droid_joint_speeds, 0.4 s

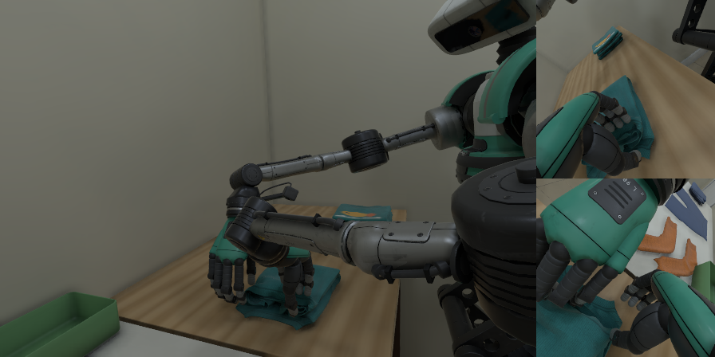R joints 80 -8 -80 45 89 -66 -43, 527 161 850, -1 -16 -99, 0 99 -16, 43, tips 15 18 124, 21 76 125, 4 76 125, -13 76 122, -28 78 109. L joints 56 65 -64 104 115 -63 -73, 414 173 850, -1 -15 -99, 9 98 -15, 44, tips 14 -18 124, 21 -76 125, 4 -76 125, -13 -77 122, -28 -79 110. Torso joints 247. Base. Camera 258 718 1160, 35 -93 -15, -94 -34 -6

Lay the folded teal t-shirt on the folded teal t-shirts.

[0.01, 0.04, -0.05, 0.06, 0.01, 0.05, 0.09, 0.54, 0.000, -0.003, 0.000, 0.000, 0.000, 0.000, 0.000, 0.003, 0.000, 0.000, 0.003, 0.000, 0.000, 0.003, 0.000, -0.02, 0.03, 0.00, 0.05, -0.02, 0.06, 0.06, 0.54, 0.000, 0.000, 0.000, 0.000, -0.002, 0.000, 0.000, 0.000, 0.000, 0.000, 0.000, 0.000, 0.000, 0.000, 0.000, 0.001, 0.000, 0.000, 0.000]
